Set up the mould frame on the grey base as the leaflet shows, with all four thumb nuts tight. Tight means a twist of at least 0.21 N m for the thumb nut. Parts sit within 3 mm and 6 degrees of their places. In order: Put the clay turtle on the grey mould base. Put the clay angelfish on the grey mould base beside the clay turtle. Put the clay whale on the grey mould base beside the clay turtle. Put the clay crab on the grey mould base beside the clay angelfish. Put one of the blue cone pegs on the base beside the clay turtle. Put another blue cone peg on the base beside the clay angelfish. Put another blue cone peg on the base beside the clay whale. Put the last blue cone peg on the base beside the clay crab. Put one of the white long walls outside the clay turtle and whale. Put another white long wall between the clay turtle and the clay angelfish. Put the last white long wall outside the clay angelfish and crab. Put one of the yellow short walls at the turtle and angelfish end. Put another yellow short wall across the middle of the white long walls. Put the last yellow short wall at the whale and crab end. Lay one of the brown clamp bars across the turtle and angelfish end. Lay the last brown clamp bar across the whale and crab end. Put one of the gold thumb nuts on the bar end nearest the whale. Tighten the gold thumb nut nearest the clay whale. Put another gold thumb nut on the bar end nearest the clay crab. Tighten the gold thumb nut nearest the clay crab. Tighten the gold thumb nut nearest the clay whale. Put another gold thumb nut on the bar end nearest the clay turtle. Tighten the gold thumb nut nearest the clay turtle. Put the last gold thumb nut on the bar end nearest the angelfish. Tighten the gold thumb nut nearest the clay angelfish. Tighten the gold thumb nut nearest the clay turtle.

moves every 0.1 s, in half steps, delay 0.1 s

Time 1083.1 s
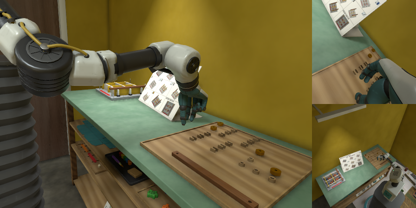C516 R530561408500600501556499583031t515524624i524570626m507570626r490541565l479539559e445515350

R535506381500536500500
R534516383500536500500
R530530388498534500500
R525558405498528500500
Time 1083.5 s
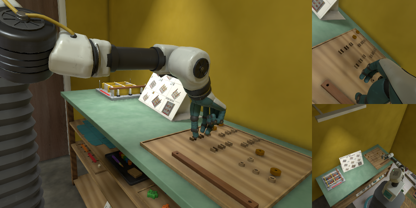C516 R537564385500600501575500566031t515524624i524570626m507570626r490541565l479539559e445507338

R520580426500522500500
R509586458500514500500
R503570481
R499542496
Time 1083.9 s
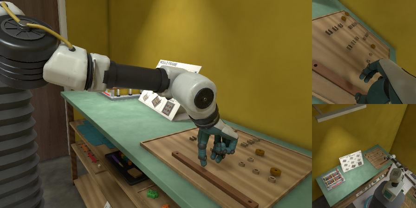C516 R540580375499600501582500558031t515524624i524570626m507570626r490541565l479539559e444513344

R500516500
hold
hold
R494516501
R490528502500500498500
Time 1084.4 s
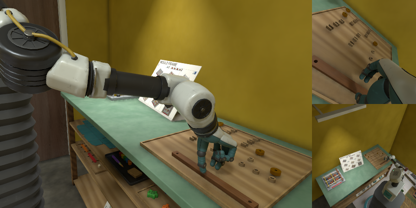C516 R540581375500600500582500558031t515524624i524570626m507570626r490541565l479539559e444514345

R492532501
R496524499
R500514498
hold
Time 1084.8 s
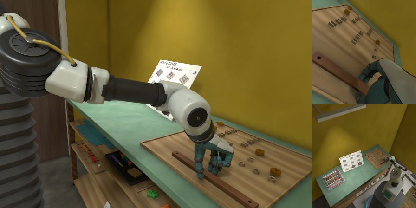C516 R539586375501600500582499558031t515523624i524570626m507570626r490541565l479539559e443516347

hold
Rt500505500i500494500m500494500
hold
Rt500505500i500494500m500494500
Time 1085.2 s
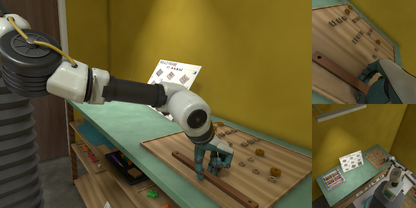C516 R539586375500600500582500558023t515526625i524565626m507565626r490541565l479539559e443516347

Rt500505500i500494500m500494500
Rt500506500i500494500m500494500
Rt500503500i500493500m500494500
Rt500507498i499497499m499497498
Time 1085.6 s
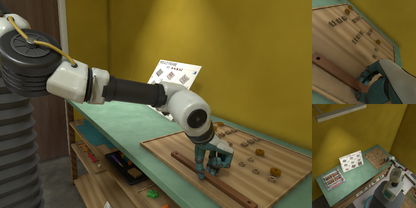C516 R539586375501600500582500558018t515526625i524560626m507560626r490541565l479539559e443516347

Rt501516495i498494497m499494496r500500498l500501498
Rt502525492i498491496m499491495r500500497l501500497
Rt502525491i498489496m500490495l501501497
Rt502525492i498488496m500489495r500500497l501501498
Rt502524492r500500497l500500498
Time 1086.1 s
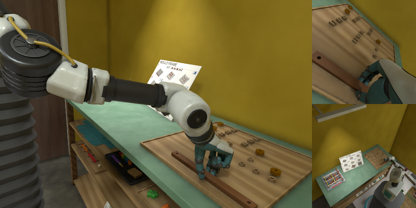C516 R539586375500600500582500558016t515529624i524560626m507560625r490541562l479540556e443516347

Rl500500498
Rr500500497l500500498
hold
Rr500501497l500501498
R500490498
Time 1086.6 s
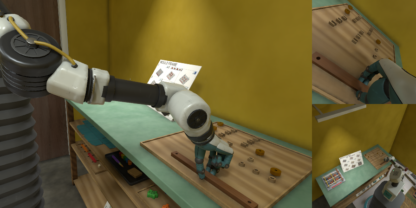C516 R539586375500600500582500558016t515529624i524560626m507560625r490541558l479540553e443516347

R500468498
R500438498r499501499l500501499
R499414496
R489406508500496500500
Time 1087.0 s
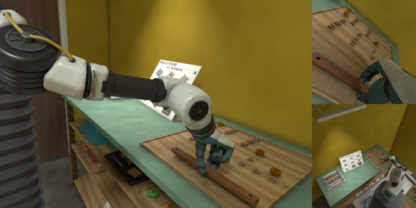C516 R539578375501600500582499558016t515529624i524560626m507560625r490542557l478541552e443511340

R472410527500490500500
R450430553502482502500
R434454569502478502500
R424478579500474502500
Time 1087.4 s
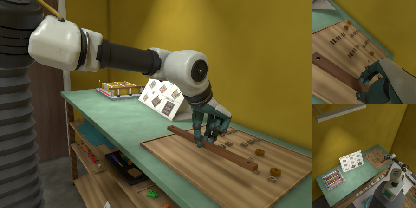C516 R532561382501600500577499564016t515529624i524560626m507560625r490542556l478542551e443497329

R420492580500472500500
R422498580502472500500
R422500580502472502500
R422500582500472502500
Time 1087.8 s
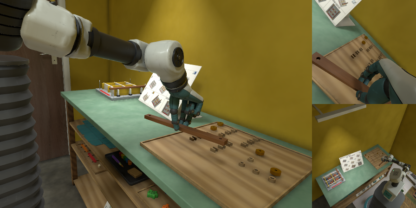C516 R515559401501600500562500579016t515529624i524560626m507560625r490542556l478542551e441498327

R420500584500472500500
R422500582500472500500
R422500580502472502500
R431500572502474502500
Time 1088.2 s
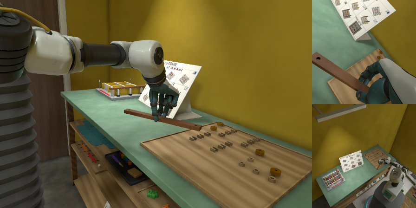C516 R500559418501600500545500589016t515529624i524560626m507560625r490542556l478542551e436514335

R444502556500480500500
R465502536500488500500
R484502515
R496502501500498502500
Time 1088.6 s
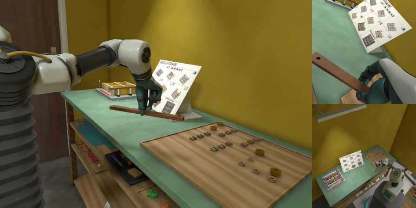C516 R492559427501600500536500593016t515529624i524560626m507560625r490542556l478542551e432523343

hold
hold
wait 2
R501502494
hold
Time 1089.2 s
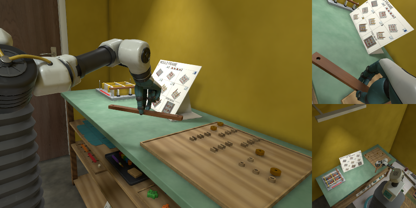C516 R492559427500600500536500593016t515529624i524560626m507560625r490542556l478542551e432523343

hold
hold
Rt503524492r500501499l501499503
hold
hold
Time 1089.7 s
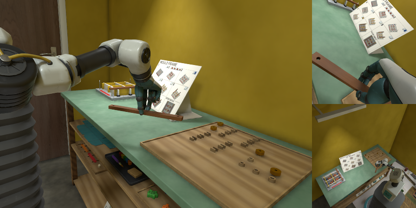C516 R492559426500600500536500593016t515529624i524560626m507560625r490543556l478541553e432523342

Rl501499502
hold
Rl501499501
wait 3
B501501502
B506506510
B514512522
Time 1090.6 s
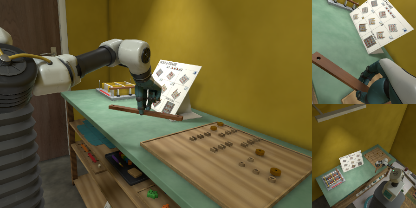C516 R492559427500600500535500594016t515529624i524560626m507560625r490543556l479540555e433523344

B522519535
B528525546
B533531556
B537536565
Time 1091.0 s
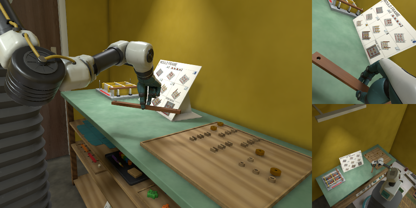C516 R491560455499600500525500597016t515529624i523560626m507560625r490543556l479540555e441523370

R494498499 B541540572
B544543577
B547545581
B548546582
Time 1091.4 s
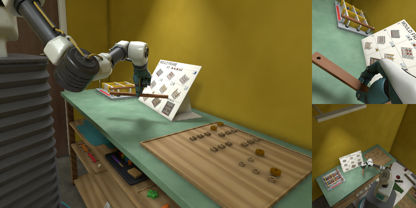C516 R478559506500600500504500600016t515529624i523560626m507560625r490543556l479540555e447524415

B548546582
B546544580
B544542576
B540538568
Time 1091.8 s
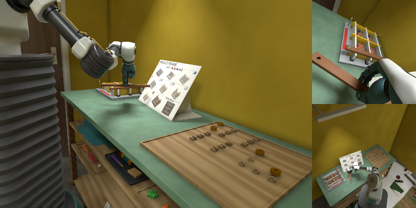C516 R451559560500600500481500598016t515529624i523560626m507560625r490543556l479540555e445522462

B536533560
B530528552
B524522541
B517515529
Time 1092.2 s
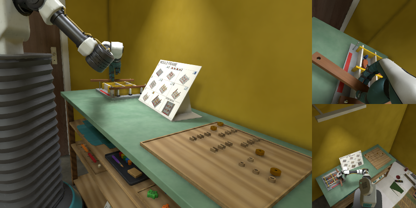C516 R425560593500600500465500594016t515529624i523560626m507560625r490543556l479540555e437522492

B510508516
hold
hold
hold
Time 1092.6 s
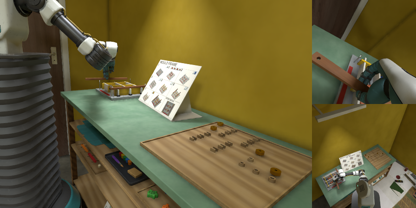C516 R419559600500600500461500592016t515529624i523560626m507560625r490543556l479540555e435521498

hold
hold
hold
hold
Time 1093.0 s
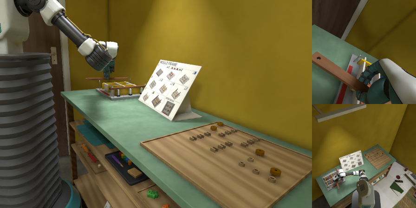C516 R418559600500600500461500592016t515529624i523560626m507560625r490543556l479540555e434522498

hold
R508500523500496500500
R511500553500494500500
R512500583500490500500
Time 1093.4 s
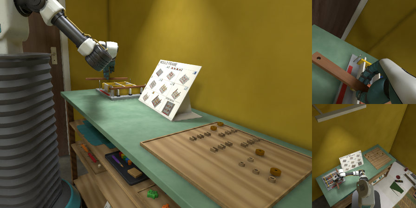C516 R419559605500600500459500591016t515529624i523560626m507560625r490543556l479540555e431525504

R514500599500488500500
R515500607502486500500
R517500607502486500500
R517502603502486500500
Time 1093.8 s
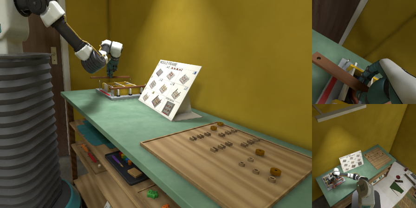C516 R421559623499600500452500588016t515529624i523560626m507560625r490543556l479540555e418527530

R516504599500488498500
R513512579500490498500
R509516557502494498500
R509514529502496498500
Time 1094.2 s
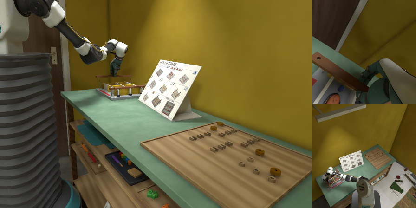C516 R423561643499600499445500583016t515529624i523560626m507560625r490543556l479540555e409516551

R508508509
hold
R503502495502502500500
hold
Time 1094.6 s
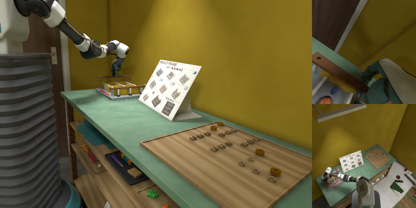C516 R424562644500600500444500583016t515529624i523560626m507560625r490543556l479540555e409515553

hold
R502512498
R500522498500498502500
R500524498
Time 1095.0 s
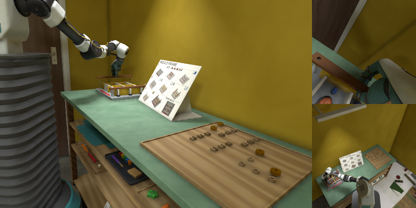C516 R424563644500600500445500583016t515529624i523560626m507560625r490543556l479540555e408515553

R502518500
R502516498
R502516498
hold
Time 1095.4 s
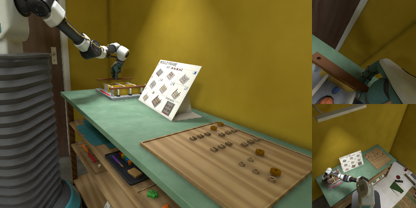C516 R424567645499600500444499583016t515529624i523560626m507560625r490543556l479540555e408514554

hold
hold
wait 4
R502504498
R502508498
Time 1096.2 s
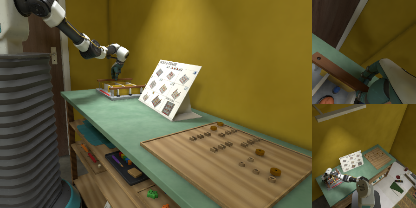C516 R424568645499600500444499583016t515529624i523560626m507560625r490543556l479540555e408514554

R502512498
R502512498
hold
hold
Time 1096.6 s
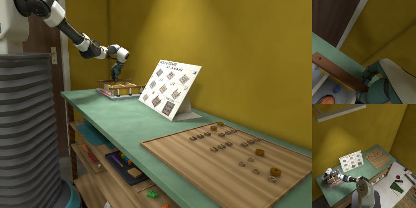C516 R424570645499600500444499583016t515529624i523560626m507560625r490543556l479540555e407514554

R501500496
hold
hold
hold
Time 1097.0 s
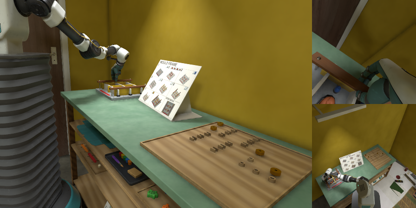C516 R424570645499600500444499583016t515529624i523560626m507560625r490543556l479540555e407514554

hold
R502504498
R502508498
R502510498
R501510496
hold
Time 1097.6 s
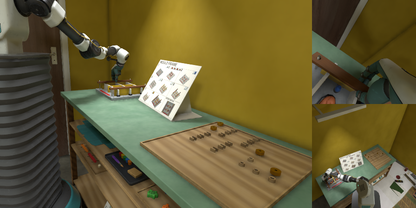C516 R424571645499600500444499583016t515529624i523560626m507560625r490543556l479540555e407514554

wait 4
R500500498
hold
hold
hold
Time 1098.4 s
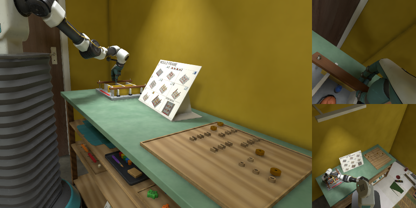C516 R424571645499600500444499583018t515528625i524561626m507561626r490543556l479539555e407514554

Rt501512497i499494498m499494498l500499501
Rt500501500i500499500m500499500l500500501
Rt500498500i500502500m500502500l500501500
Rt500496500i500504500m500504500l500501499
Rt500494499i500510499m500509499r500499502l501500501
Ri500508500m500508500r500497504l500500502
Rt500499500i500505500r500499505l500500503
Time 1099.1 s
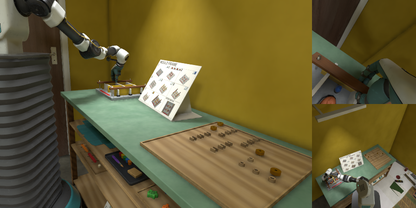C516 R424571645499600500444499583032t515522624i524569625m507569625r490542558l478540556e407514554

Rt500502500r500499503
R502488498m499500500r500501504l501500502
R500464498
R499452482r500501503
